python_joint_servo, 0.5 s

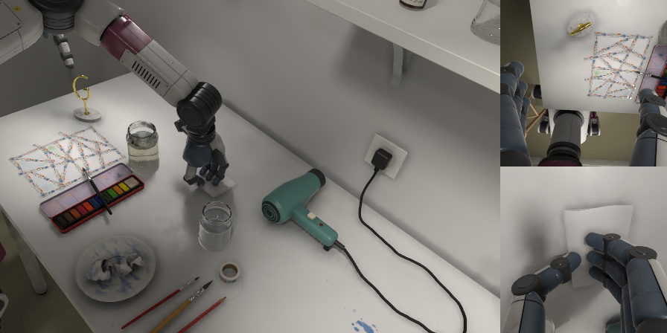R joints 137 -10 -52 89 -105 57 109, 668 -437 759, 14 1 -99, 99 2 14, 5, tips 0 -12 143, 23 11 145, 0 11 146, -23 12 147. L joints 147 7 84 94 119 86 -6, 525 -55 972, 0 0 -100, 0 -100 0, 126, tips 0 76 145, 23 -74 147, 0 -74 147, -23 -74 147. Torso joints 68. Camera 174 -947 1481, 58 45 -68, 69 -71 13
right.servo_j([2.398, -0.182, -0.913, 1.548, -1.833, 0.987, 1.910])
right.gripper.move(0.005)
right.move_thumb(0.000, -0.012, 0.143)
right.move_index(0.023, 0.011, 0.145)
right.move_middle(0.000, 0.011, 0.146)
right.move_ring(-0.023, 0.012, 0.147)
left.servo_j([2.569, 0.129, 1.459, 1.639, 2.085, 1.503, -0.108])
left.gripper.move(0.126)
left.move_thumb(0.000, 0.076, 0.145)
left.move_index(0.023, -0.074, 0.147)
left.move_middle(0.000, -0.074, 0.147)
left.move_ring(-0.023, -0.074, 0.147)
torso.move(0.068)

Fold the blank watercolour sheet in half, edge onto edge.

right.servo_j([2.404, -0.186, -0.912, 1.556, -1.830, 0.989, 1.906])
right.gripper.move(0.000)
right.move_thumb(0.000, 0.015, 0.128)
right.move_index(0.023, -0.005, 0.140)
right.move_middle(0.000, -0.005, 0.140)
right.move_ring(-0.023, -0.006, 0.140)
left.servo_j([2.576, 0.130, 1.463, 1.639, 2.087, 1.506, -0.106])
torso.move(0.067)
